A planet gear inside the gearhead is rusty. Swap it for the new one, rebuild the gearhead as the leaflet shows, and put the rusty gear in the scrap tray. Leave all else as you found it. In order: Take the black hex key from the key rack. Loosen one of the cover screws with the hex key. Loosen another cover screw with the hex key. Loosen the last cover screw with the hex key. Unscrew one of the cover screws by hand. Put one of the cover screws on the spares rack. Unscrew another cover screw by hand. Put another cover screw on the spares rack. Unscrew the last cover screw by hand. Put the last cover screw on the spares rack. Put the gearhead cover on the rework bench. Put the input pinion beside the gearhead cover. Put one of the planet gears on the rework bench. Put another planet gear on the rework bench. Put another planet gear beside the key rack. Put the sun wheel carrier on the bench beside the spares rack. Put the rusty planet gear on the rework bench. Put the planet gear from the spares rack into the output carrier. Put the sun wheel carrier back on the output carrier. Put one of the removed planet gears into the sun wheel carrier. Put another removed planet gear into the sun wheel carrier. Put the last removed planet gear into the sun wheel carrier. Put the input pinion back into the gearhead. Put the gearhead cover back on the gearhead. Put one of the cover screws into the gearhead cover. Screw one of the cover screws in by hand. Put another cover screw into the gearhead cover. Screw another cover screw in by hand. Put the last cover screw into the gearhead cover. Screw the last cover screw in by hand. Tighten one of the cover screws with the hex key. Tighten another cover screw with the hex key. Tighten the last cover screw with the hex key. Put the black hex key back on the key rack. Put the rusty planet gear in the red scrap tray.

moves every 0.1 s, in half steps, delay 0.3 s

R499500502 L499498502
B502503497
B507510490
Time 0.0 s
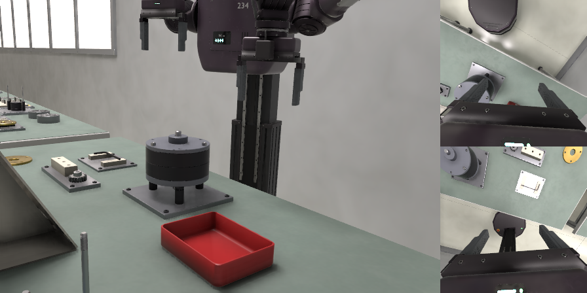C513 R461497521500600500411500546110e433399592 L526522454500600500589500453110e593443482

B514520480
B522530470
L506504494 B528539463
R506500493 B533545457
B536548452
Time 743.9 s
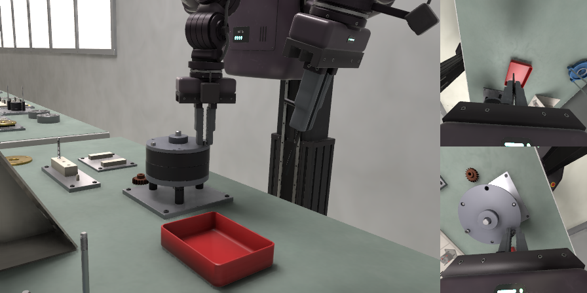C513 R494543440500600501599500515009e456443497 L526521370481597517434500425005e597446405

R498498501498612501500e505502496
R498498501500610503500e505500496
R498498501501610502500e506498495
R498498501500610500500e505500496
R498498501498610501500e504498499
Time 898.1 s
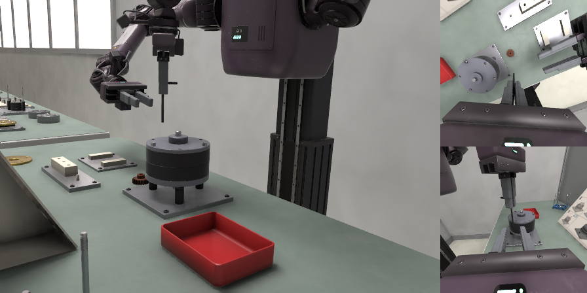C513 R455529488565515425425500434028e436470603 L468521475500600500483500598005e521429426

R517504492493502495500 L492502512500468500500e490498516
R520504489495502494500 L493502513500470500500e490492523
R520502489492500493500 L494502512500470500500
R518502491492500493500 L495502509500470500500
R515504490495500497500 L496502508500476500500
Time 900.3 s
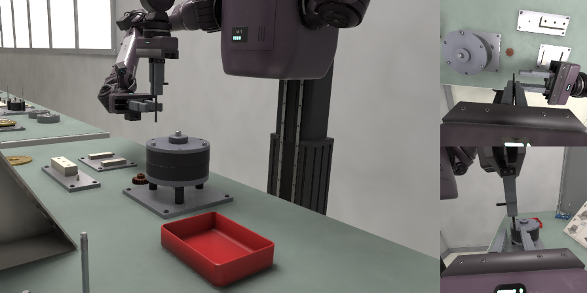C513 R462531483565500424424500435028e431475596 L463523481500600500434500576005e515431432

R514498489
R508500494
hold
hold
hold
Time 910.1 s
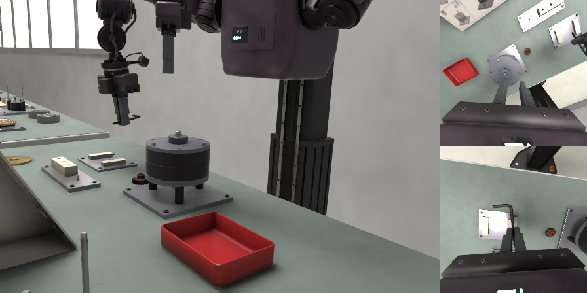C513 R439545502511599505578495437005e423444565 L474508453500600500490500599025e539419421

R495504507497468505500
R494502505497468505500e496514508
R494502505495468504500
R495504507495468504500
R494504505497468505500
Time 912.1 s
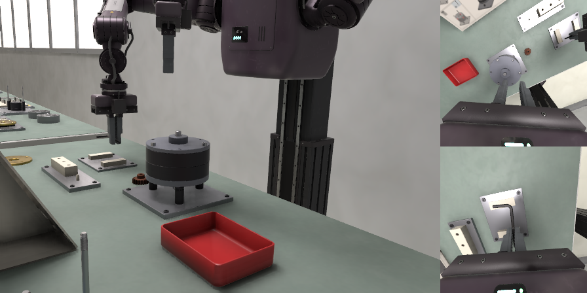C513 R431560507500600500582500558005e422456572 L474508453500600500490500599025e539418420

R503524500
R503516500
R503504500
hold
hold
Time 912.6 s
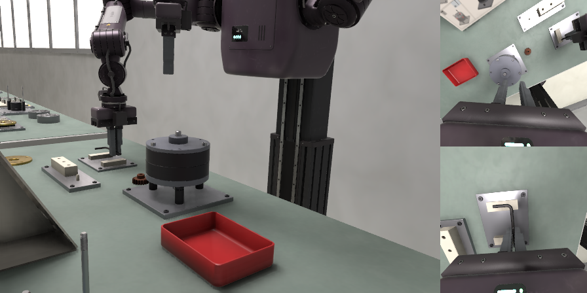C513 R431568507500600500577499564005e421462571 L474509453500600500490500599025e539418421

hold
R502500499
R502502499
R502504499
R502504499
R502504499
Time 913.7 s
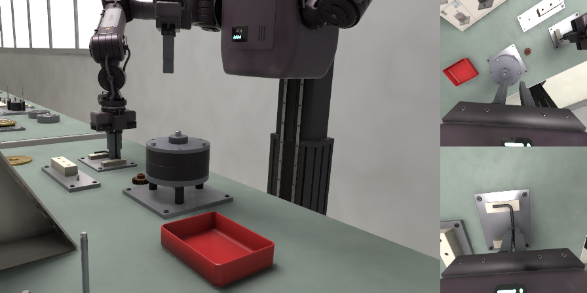C513 R431570507500600500577500564005e421463570 L474508453500600500490500599025e539418421

R503498500
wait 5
R502498499500500500514
R502498499501500502511
hold
hold
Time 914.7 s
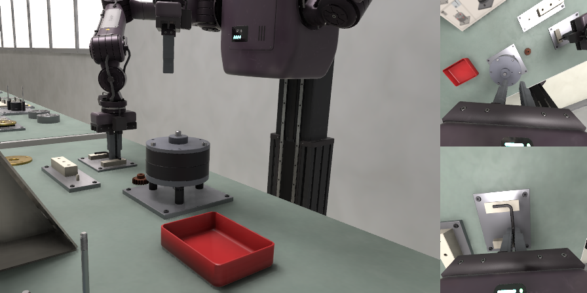C513 R431571507500600500577500564005e421463570 L474508453500600500490500599025e539418421

hold
hold
R503498500500500500503
R503494500
R503490500500500500509
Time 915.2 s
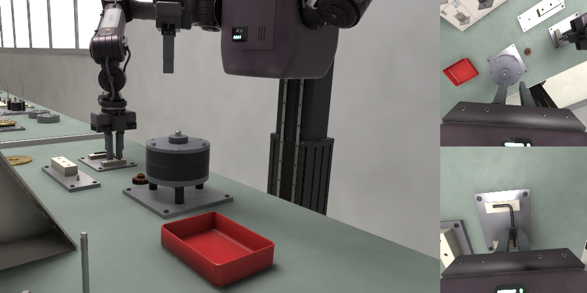C513 R431571507500600501577500564016e421463569 L474508453500600500490500599025e539418421

R504482499
R504476499498500501511
R503470500
R503464500
R502472499
hold
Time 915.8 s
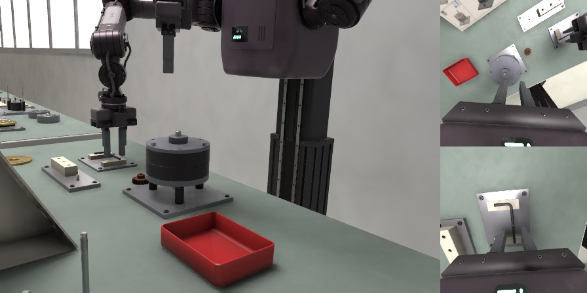C513 R431567507500600500577500564033e421462571 L474508453500600500490500599025e539418421

hold
R503490500502500499503 L498502504500508500500
R503478500500500500510 L493506508500516500500
R501466502 L490510513500524500500
R501458502500500500516 L487514518500530500500
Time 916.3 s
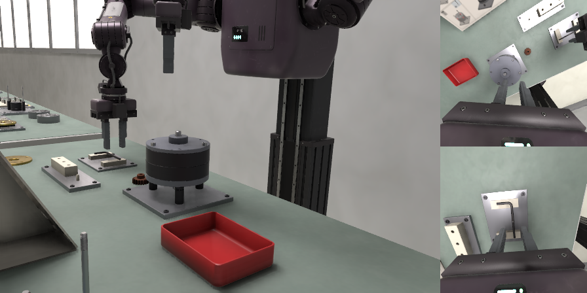C513 R431562507499600500577500564033e421460572 L474508453500600500490500599025e539418421

R503454500 L482514519500532500500
R502456499500500500504 L481514518500532500500
R493466501500506500500 L483514517501534502500
R484474505503514500503 L483514517501534502500
R481480508502516499500 L483514517500532500500
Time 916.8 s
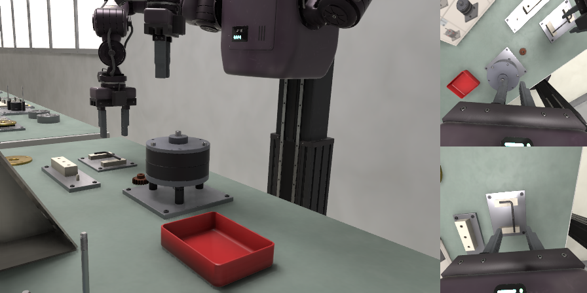C513 R431553507500600500577500564049e422457575 L470512457501600500513500599025e534418424

R479482509500516500504 L481514518500532500500
R479480509500518500500 L482514519501534502500
R479480509500518500504e504488505 L484518518501534502500
R481480508501516502500 L484534515498532501500
R481480508501516502503e504480502 L484552515498528501500
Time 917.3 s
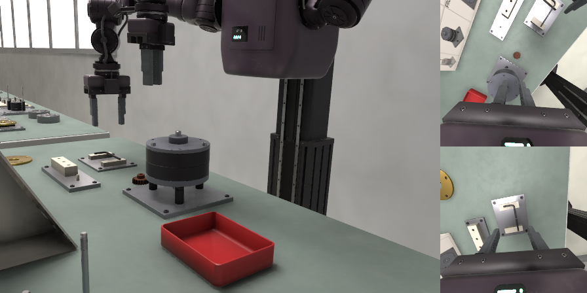C513 R427547508500600500583499556060e424455578 L464515461501600500541500591025e527419429

R479480509500516500500 L481568518500528500500
R479480509500516500504 L479576519501526502500
R479480509500518500500 L487576516501520502500e458538518
R481480508500516500504 L495572509500512500500
R482480507500516500500e503486500 L500568503
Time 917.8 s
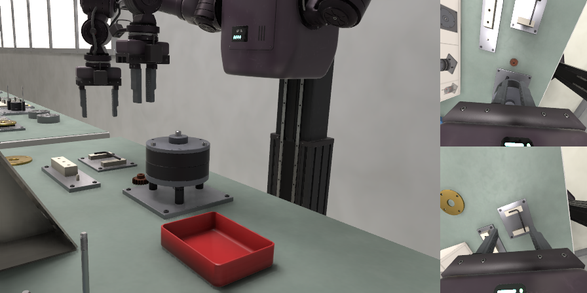C513 R420541511500600500591500540067e425451581 L458528466501600500568500573025e518424434

R482480507501518502503 L503566500501502502500
R481478508501518502500e504484499 L504562499
R481480508500516500504 L504556499
R479480509500516500500 L503546500e485540497
R479480509500516500504 L503536500e488540492
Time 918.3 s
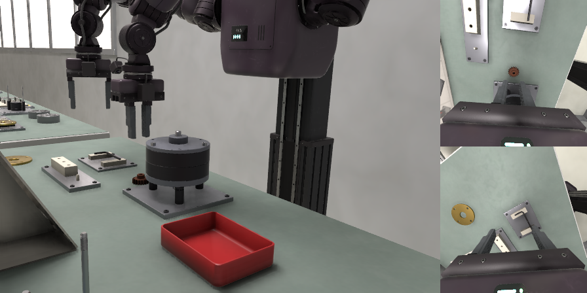C513 R413536513500600501597500525078e426449583 L455548469501600500576499565025e509434437

R479480509500516500500 L504532499
R482482507500516500500 L504530499
R487484506500514500500 L504524499e492526499
R491488505501510502500 L503516500
R497492502
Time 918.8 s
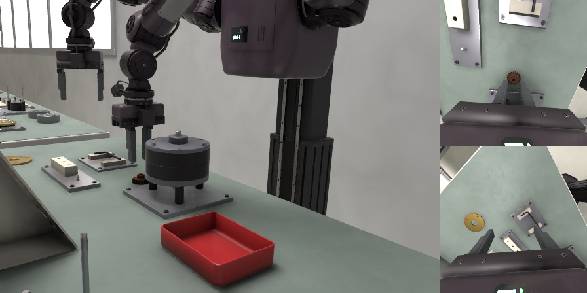C513 R407531515501600500600499509086e427447584 L455561468501600500576499565025e505444435

R500496500500500500505 L503502500e499512498
Re499492493
R504498499
hold
R504500502500500500496
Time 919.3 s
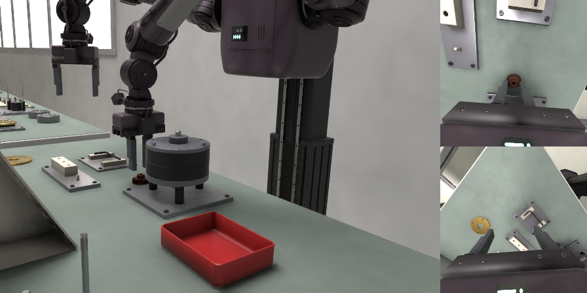C513 R404529516501600500600499502086e427447584 L456565469500600500576499565025e505449435

hold
hold
R504498499501500502507
hold
R504498499500500500500
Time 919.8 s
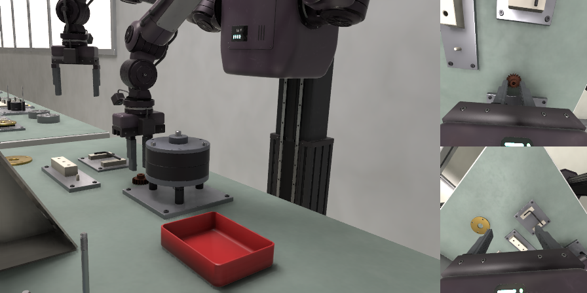C513 R404529516501600500600499502091e428446584 L456565468500600500576499565025e505449435

R503498500
L504502499
L504504499
L504506499
L504508499
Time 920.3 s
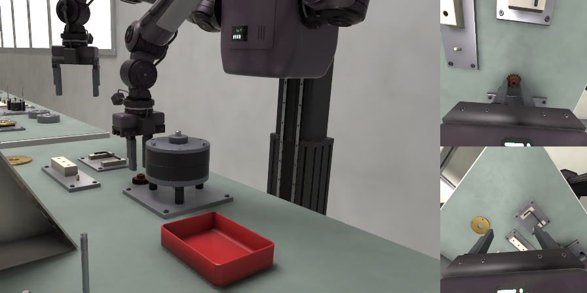C513 R404529516501600501600499502088e428446584 L456565468500600500576499565025e505449435

L504508499
L503506500
L503506500
L503508500e498520497
L503508500
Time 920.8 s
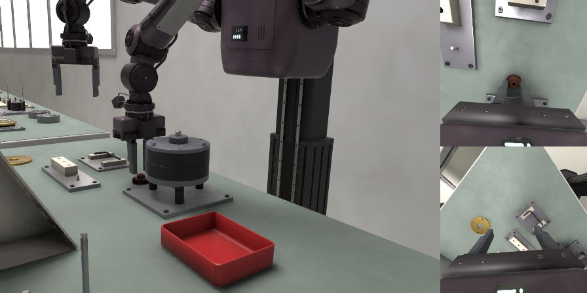C513 R404529516501600500600499502088e428446584 L456567468500600500576499565025e504450434

L503506500e499520496
hold
L504500499
hold
hold
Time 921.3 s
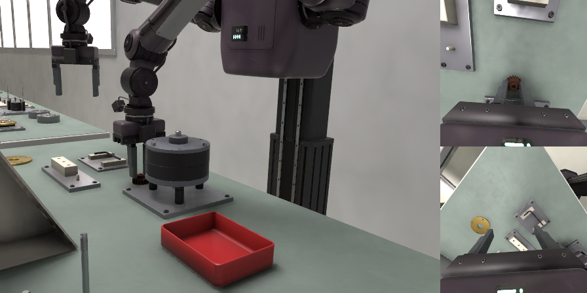C513 R404529516501600500600499502088e428446584 L456569468500600500576499565025e504454433

L503498500500500500475
hold
hold
hold
hold
hold
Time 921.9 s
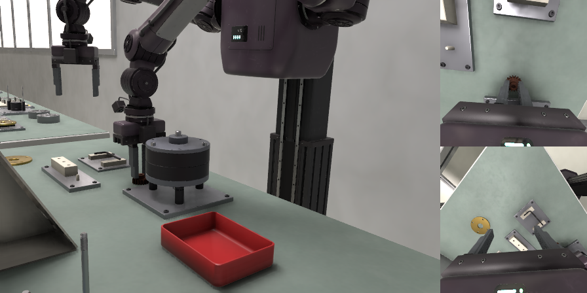C513 R404529516501600500600499502088e428446584 L456569468501600500576499565017e504454433

L503488500
L503474500
L503456500
L503444498
L499430496498498501500
L495418491
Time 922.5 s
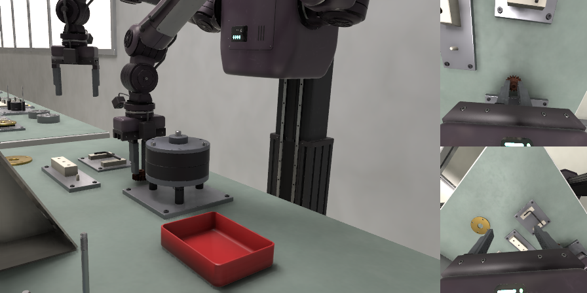C513 R404529516501600501600499502088e428446584 L456566468500600500576499565016e505452433

L494412489500496500500
L494412487500494500500
L503422475500492500500
L510434458500490500500
L519450441500484500500
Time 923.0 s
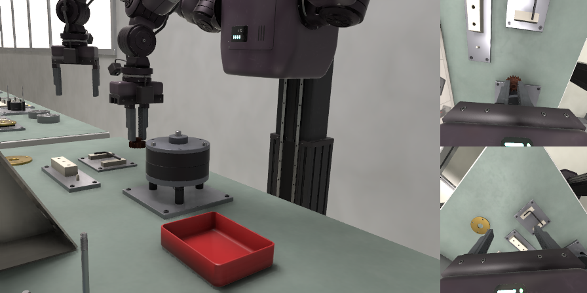C513 R404529516501600500600499502088e428446584 L454545466500600500574500567016e510441431

L527462428500480500500
L530464422500478500500
L532466421500478500500
L538478423500478500500
L547490424500478500500
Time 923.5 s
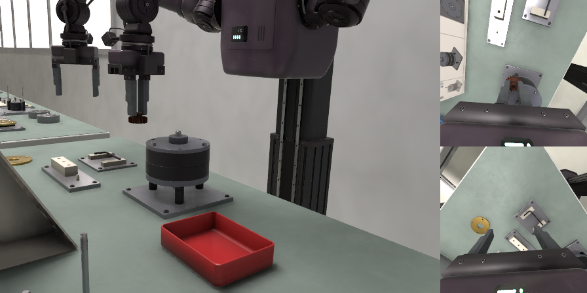C513 R404529516501600500600499502088e428446584 L458530452499600500564501577016e521432424

L551498423500476500500
L552502425500476500500e552502472
L551504423500476500500
L552504425500476500500
L552504425499476498500
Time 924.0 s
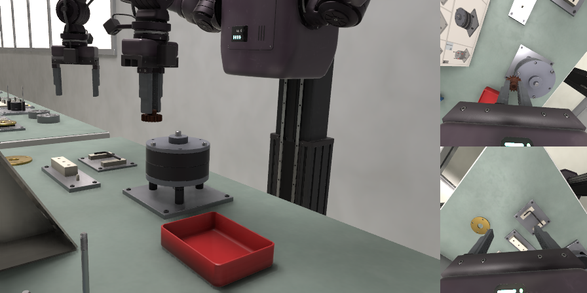C513 R404529516501600500600499502088e428446584 L470527430499600500545500589016e537431413

L551506426499476498500
L549518430500476500500
L550534434500474500500
L548542436500472500500e537540476
L546542435498472501500
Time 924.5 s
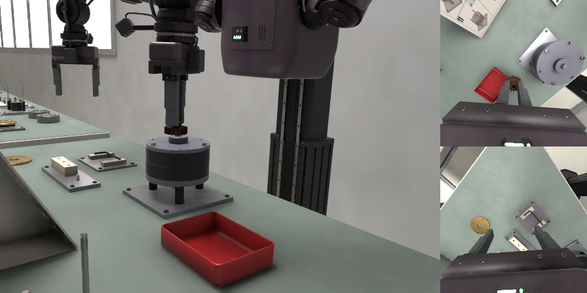C513 R404529516501600500600499502088e428446584 L483529410500600500524500597016e553433406

L547544434498472501500
L545544438500474500500e528540488
L535546457500482500500
L520548477500488500500e502536490
L510550490
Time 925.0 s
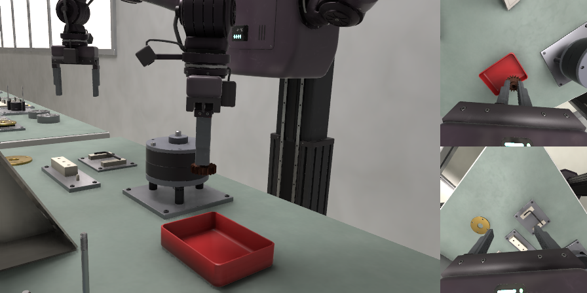C513 R404529516501600501600499502088e428446584 L495539393499600500500500600016e564442400

L504552499e491540492
L501542502
L501528502
L500512500498500501500
hold
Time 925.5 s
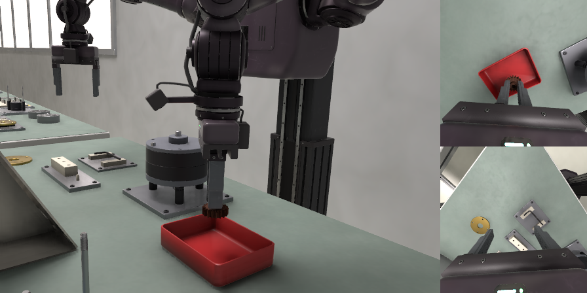C513 R404529516501600501600499502088e428446584 L500555387500600500490500599016e567452398

hold
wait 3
L500498503
hold
hold
hold
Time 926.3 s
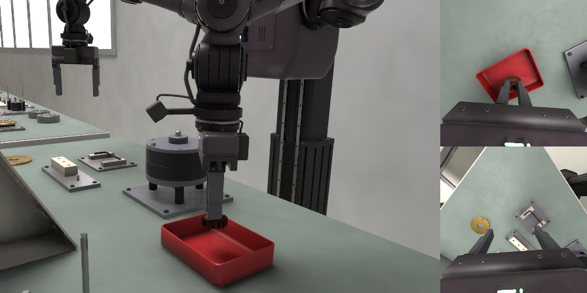C513 R404529516501600501600499502088e428446584 L500558386500600500490500599016e566455397

L503506500
L503514500
L501520502
L501522502
L503522500
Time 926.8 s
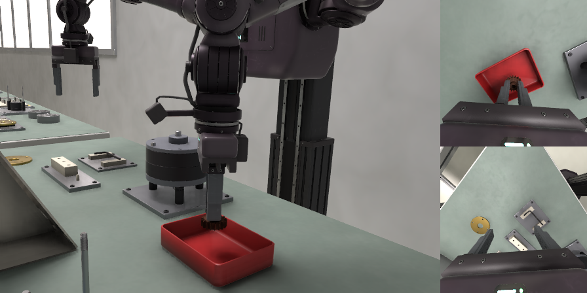C513 R404529516501600501600499502088e428446584 L499559386500600500490500599016e566455397

L503518500
L502512503
hold
hold
hold
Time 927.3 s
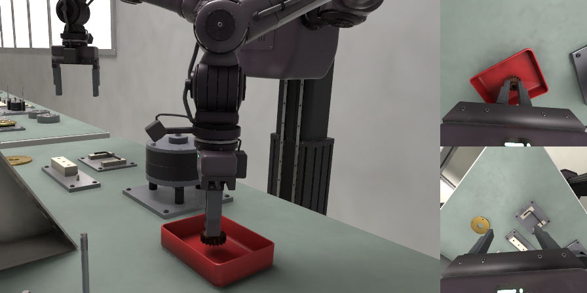C513 R404529516501600501600499502088e428446584 L499564386500600500490500599016e564458397

L503498500
L503500500
L501502502
L501504502
L501504502
L503504500
L503504500
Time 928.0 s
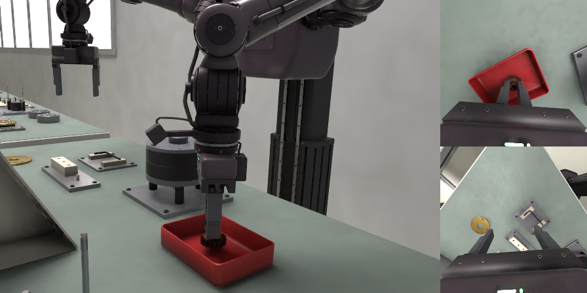C513 R404529516501600501600499502088e428446584 L499566387499600500490500599016e564458397

L501504502
L501504502
L501504502
L503504500
L503504500
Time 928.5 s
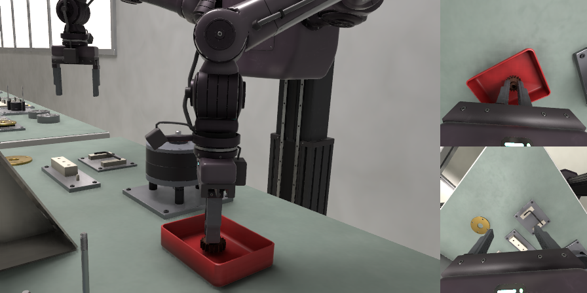C513 R404529516501600501600499502088e428446584 L499567387499600500490500599016e563459397

L501504502e497514500
L501498502e493502501
hold
hold
hold
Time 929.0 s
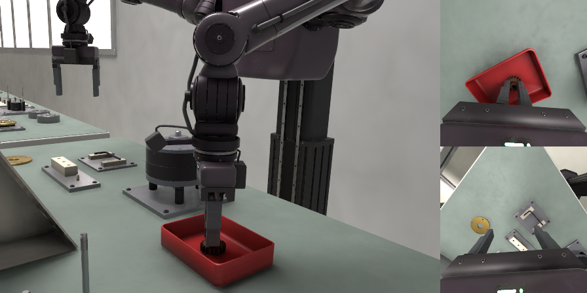C513 R404529516501600501600499502088e428447584 L499568386500600500490500599016e563460397

hold
hold
L503498500500500500515
L503498500500500500508
hold
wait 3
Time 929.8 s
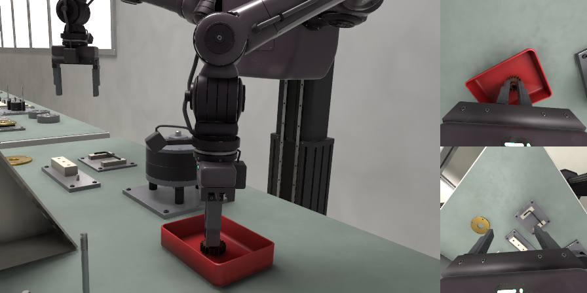C513 R404529516501600501600499502088e428446584 L499568386500600500490500599016e563460397

hold
hold
L501498502500500500506
L502494503
L501488502
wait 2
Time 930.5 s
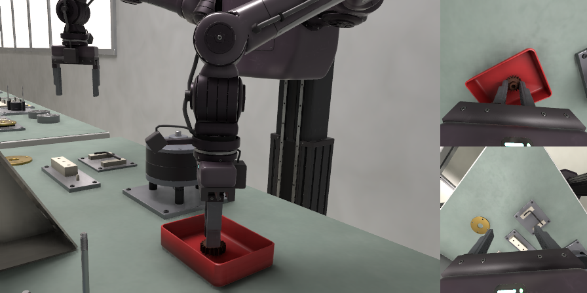C513 R404529516501600501600499502088e428446584 L499568386500600500490500599024e563460397

hold
hold
hold
L501480502500500500505
L500460503500500500517
L500438503
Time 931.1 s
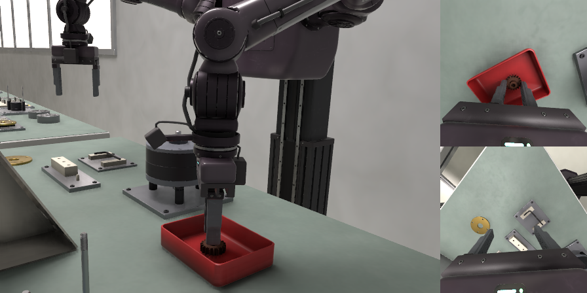C513 R404529516501600501600499502088e428446584 L499567386500600500490500599030e563459397

L504422502500500500523
L518422491500494500500
L535432480500490500509
L548438474500486500500
L552440472502484499509
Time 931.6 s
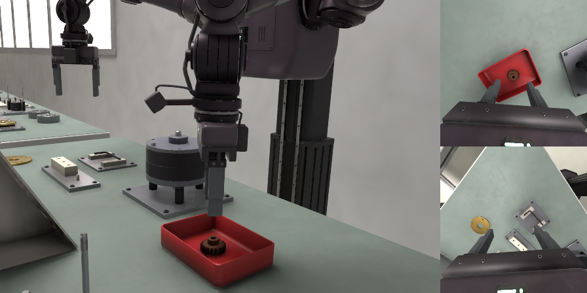C513 R404529516501600501600499502088e428446584 L499552386499600500489500599057e567454397

L553442470502484499500
L552442472500484500509e539486510
L554440472500484500500
L554440472502486499504e530480512
L544452478502488499500e517470512
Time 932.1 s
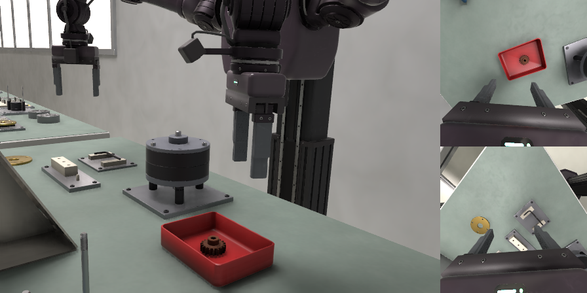C513 R404529516501600501600499502088e428446584 L513536379499600500475500597081e581450399

L532466485499490498500e507470509
L517484492
L504494499
hold
hold
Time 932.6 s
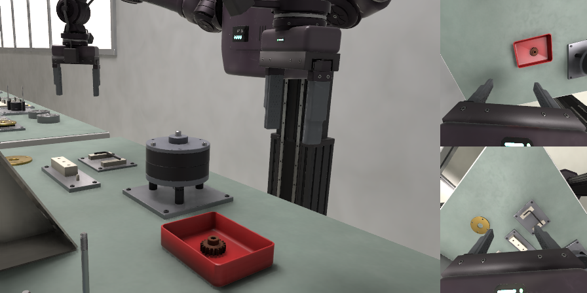C513 R404529516501600501600499502088e428446584 L524523372499600500464500593088e590445403

hold
hold
hold
hold
hold
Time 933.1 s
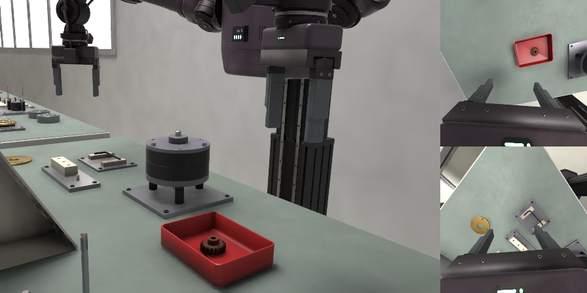C513 R404529516501600501600499502088e428446584 L524523372500600500464500593088e590445403

hold
hold
hold
hold
hold
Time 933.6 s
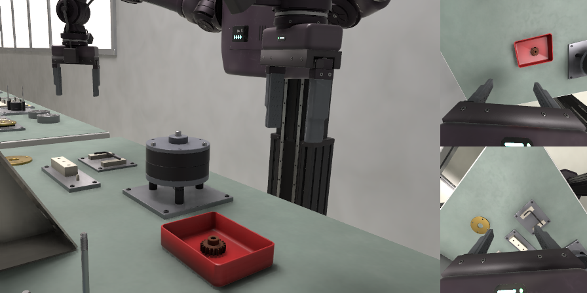C513 R404529516501600501600499502088e428446584 L524523372500600500464500593088e590445403

done
